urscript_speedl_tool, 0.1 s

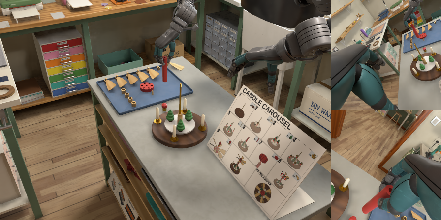R -6 684 1323, -3 100 -2, -87 -4 -49, 14, tips 16 33 124, 24 61 125, 7 63 125, -10 42 56. L 249 496 839, -14 98 11, 77 18 -61, 96, tips 15 12 123, 21 -106 124, 4 -106 125, -13 -107 122. Base. Camera 956, 0 58 81, 100 1 0

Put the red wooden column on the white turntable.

speedl(in_tool([0.227, 0.030, -0.140, 0.01, 0.02, -0.50]), a=5) # right
rq_move(255) # right
set_thumb([0.000, 0.000, 0.000]) # right
set_index([0.000, 0.000, 0.000]) # right
set_middle([0.000, 0.000, 0.000]) # right
set_ring([0.000, 0.000, 0.000]) # right
speedl(in_tool([0.000, 0.000, 0.000, 0.00, 0.00, 0.00]), a=5) # left
rq_move(0) # left
set_thumb([0.000, 0.000, 0.000]) # left
set_index([0.000, 0.000, 0.000]) # left
set_middle([0.000, 0.000, 0.000]) # left
set_ring([0.000, 0.000, 0.000]) # left
set_base([0.000, 0.000, 0.00])
